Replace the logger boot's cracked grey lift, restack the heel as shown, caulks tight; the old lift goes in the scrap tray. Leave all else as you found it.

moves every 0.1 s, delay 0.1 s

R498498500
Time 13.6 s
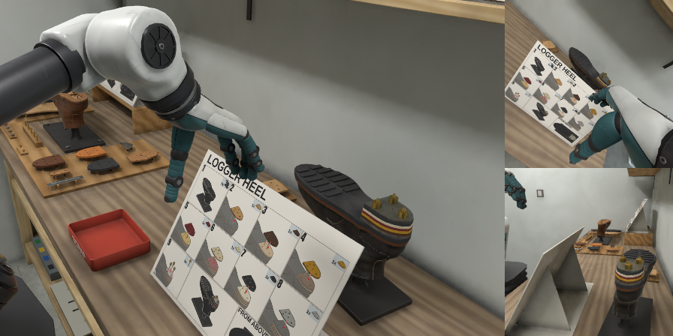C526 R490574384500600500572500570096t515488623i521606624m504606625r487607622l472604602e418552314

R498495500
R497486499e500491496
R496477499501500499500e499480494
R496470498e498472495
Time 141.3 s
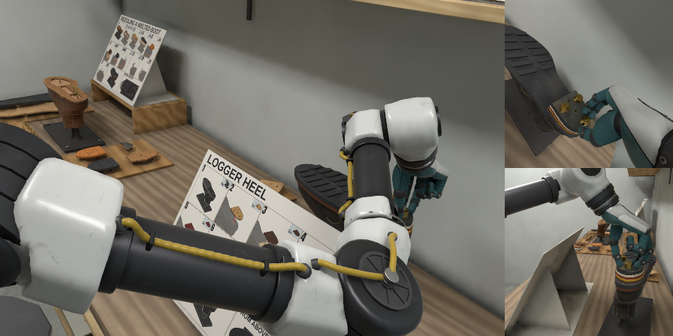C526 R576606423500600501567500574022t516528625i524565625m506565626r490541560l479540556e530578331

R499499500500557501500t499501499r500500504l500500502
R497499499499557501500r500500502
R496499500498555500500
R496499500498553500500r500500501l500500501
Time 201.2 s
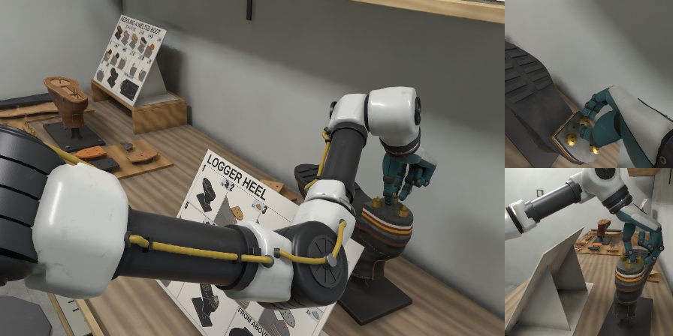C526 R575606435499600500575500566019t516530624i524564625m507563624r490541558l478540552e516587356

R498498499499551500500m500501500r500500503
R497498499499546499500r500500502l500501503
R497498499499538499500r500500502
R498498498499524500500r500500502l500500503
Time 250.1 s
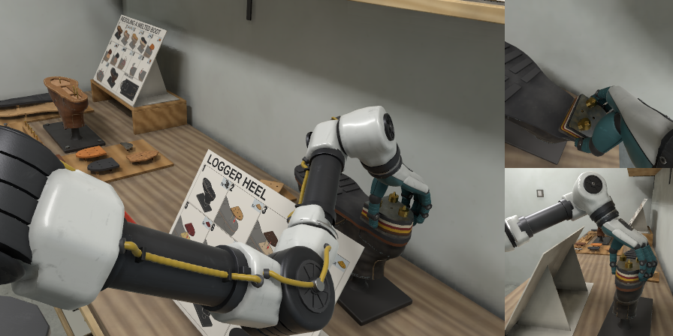C526 R572615429500600500588500547061t515510624i522586625m503585626r487579621l473579609e515593350

R497497501t502530495i499482498m501488498
R497495501t502525497i499484499m501490499r500498500
R497494501t502522497i499486499
R497494501
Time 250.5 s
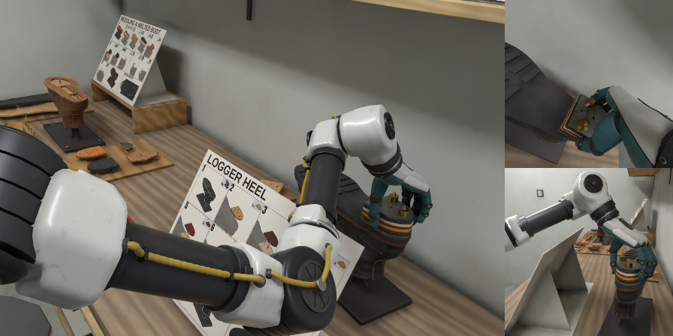C526 R572615429500600499588501547059t514510624i522585625m503585625r487578621l473579609e515593350

hold
hold
hold
R498499500
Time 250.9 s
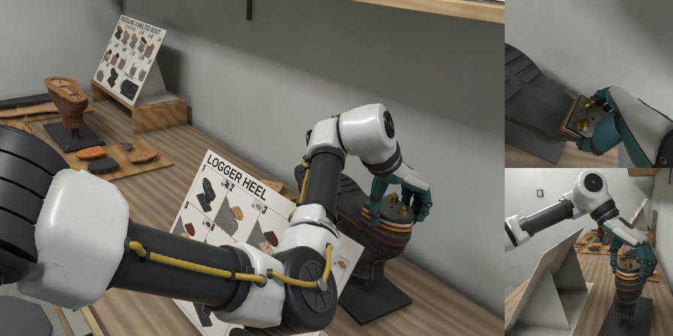C526 R572614429500600499588500547058t513511624i522584625m503585626r487579621l473579609e515593350

R498501500t504522497m501490498l500499500
R497502500
hold
hold
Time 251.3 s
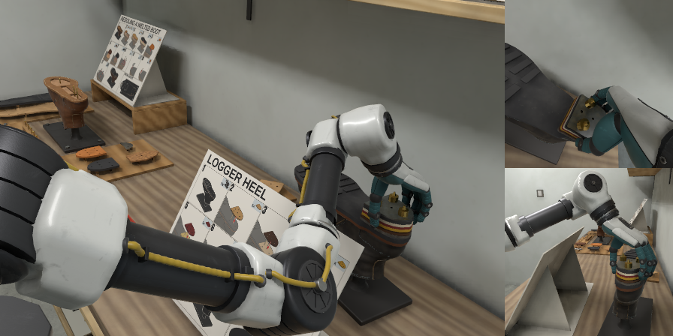C526 R572614429500600499588500547060t514510624i522585625m504585626r487580621l473578609e515593350

hold
Rt503518499i499489500m500493499r501498500
Rt501507500i500496500m500497500r500499500
Rt500499500i500501500m500501500r500501500l500501500
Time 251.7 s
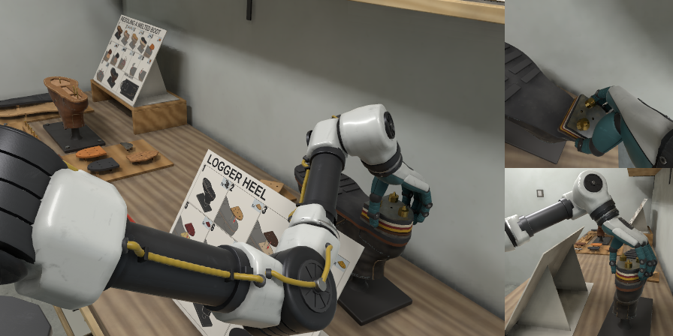C526 R572614429500600499588500547062t514508624i522586625m503585626r487580621l472578609e515593350

Rt500498500i500503500m500503500r500503500l500504500
Rt500497500i500504500m500505500r500505500l500506500
Rt501490500i500510500m501511500r500515500l500516498
Rt501492500i500508500m501508499r501513500l500513498
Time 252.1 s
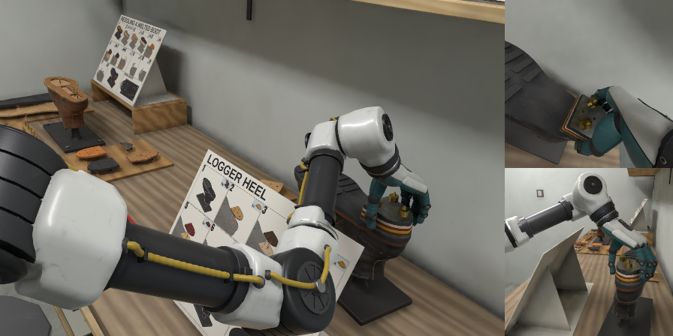C526 R572616430500600499588500547070t514505624i522591625m503590626r487585622l472583609e515593350

Ri499503500m500504499
Rl500503499
Rm500499500
hold
R499499499t500501501
R499500499500499500500
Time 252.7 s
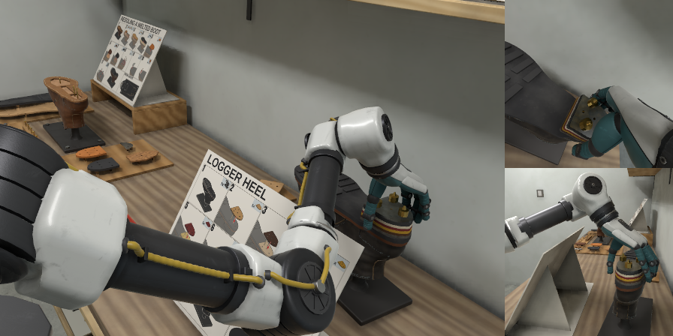C526 R572615430500600500588500547083t515497624i521596625m504596625r488596622l472596607e515593350

R499501500
R498501500500499499500
hold
hold
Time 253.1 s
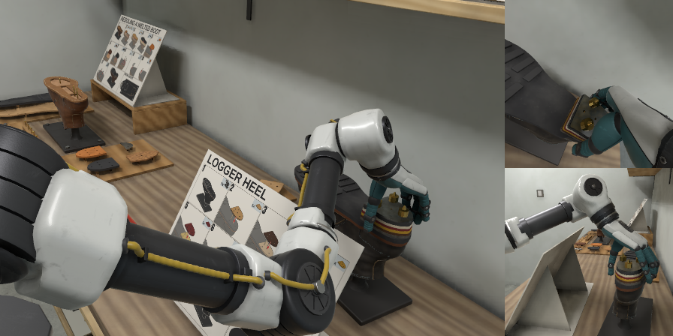C526 R572616430501600500588500548082t515498625i521596625m504595625r488596622l472596606e514594350

R499498499
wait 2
Rt502511500i500489501m500490500r500505500l500506497
Rt502514500
Rt502513500i500489501m500490500l500506497
Rt502513499i500489500m500491500r500504500l500504498
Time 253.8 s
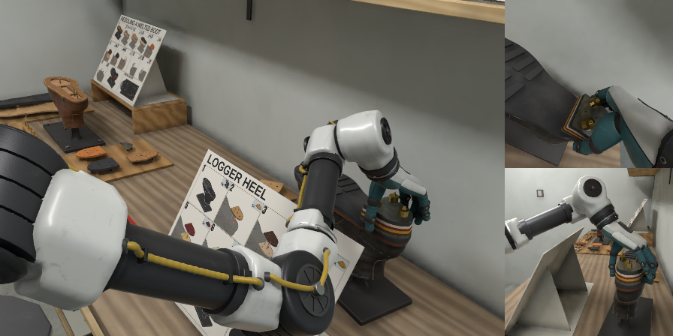C526 R572617430501600500588499548068t516505625i521589626m504588625r488600622l472601604e514594350

Rt503516499i501489500m500491499
Rm500490499r500503500
Rm500490499r500503500
Rm500490499r500503500
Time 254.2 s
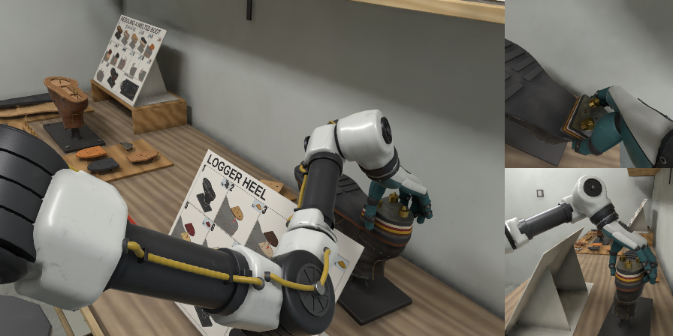C526 R572616430501600500588499548067t518505624i521587626m504587625r488604622l472604602e514594350

hold
Ri500489500m501490499
hold
hold
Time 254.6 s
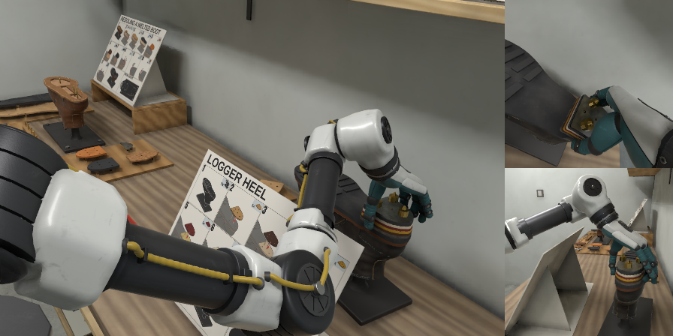C526 R572616430501600500588499548066t519505624i522587626m503586626r487607622l472604602e514594350

R498499499
R498498499m501490499
R498498499t499515499
R498499500i500491500
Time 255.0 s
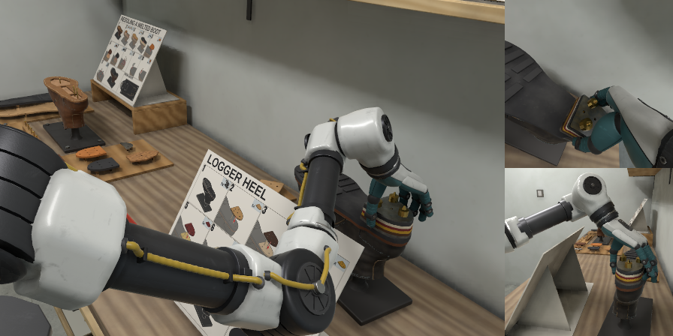C526 R572615430501600500588499548061t520509624i522585627m504584625r487607622l472604602e515593350

R498497499
R498497499i500492500
R498497499
hold
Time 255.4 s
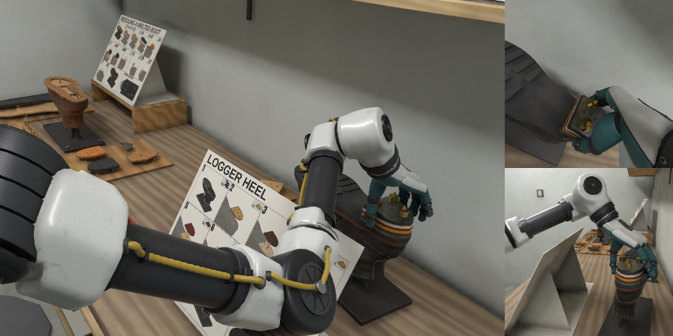C526 R572615430501600500588499548062t519507624i523585627m504585626r487607622l472604602e515594350

Rt500515500
hold
hold
R498496499
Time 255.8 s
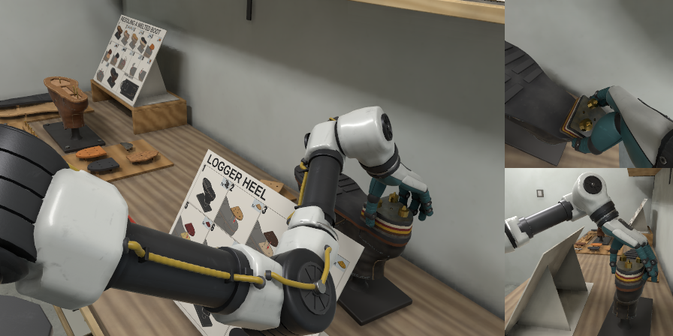C526 R572615430501600500588499548063t519507625i523585627m504585626r487607622l472604602e515593350

R498494499
R498494499
Ri500491500
R498495499501500500500
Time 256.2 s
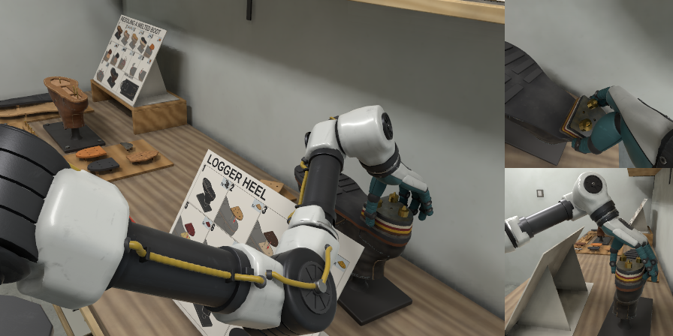C526 R572615430501600499588500548064t519506625i523586627m504585626r487607622l472604602e515593350

hold
hold
Rt500508500i500495500m500495499
Rt500499500i499500500m500499500
Rt500498500i500502500m500502500
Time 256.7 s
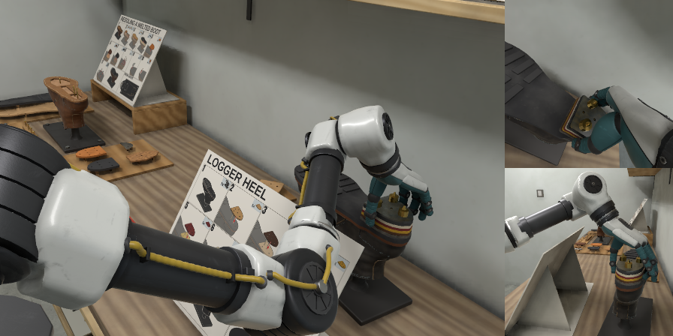C526 R572615430501600500588500548065t519506625i523587627m504586626r487607622l472604602e515593350

Rt500496500i500504500m500504500
R499498499t499494500i500507500m500510500
R499501499t498495500i499508500
R499503499t497496499i498503499m500505499l500499500
